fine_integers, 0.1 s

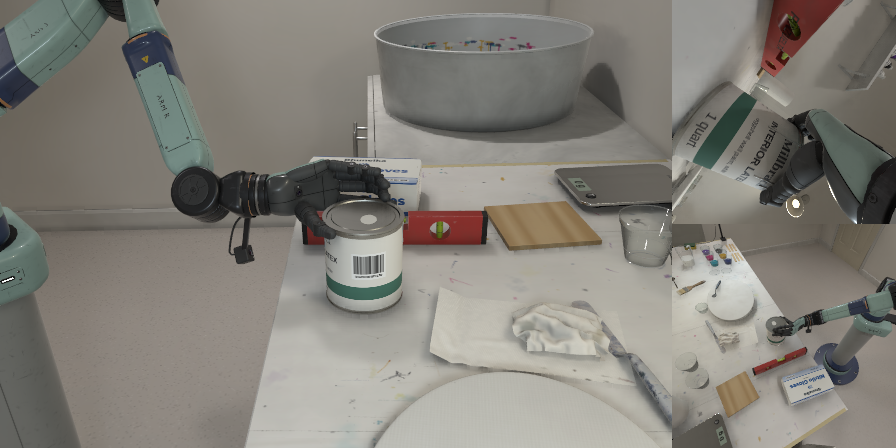R 562 389 883, 100 6 0, -6 100 4, 96, tips 16 -15 121, 22 106 124, 4 91 125, -12 95 122, -27 97 106. Camera 1124 -149 1260, -67 59 -45, 67 74 -4
56222,38921,88266,-118,15733,776,9600,1602,-1461,12087,2217,10566,12421,420,9146,12516,-1219,9529,12154,-2743,9661,10631

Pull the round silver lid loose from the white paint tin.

56323,38918,89383,-182,15760,701,8304,969,-565,12190,2215,9552,12701,418,9125,12514,-1215,9549,12152,-2742,9678,10635
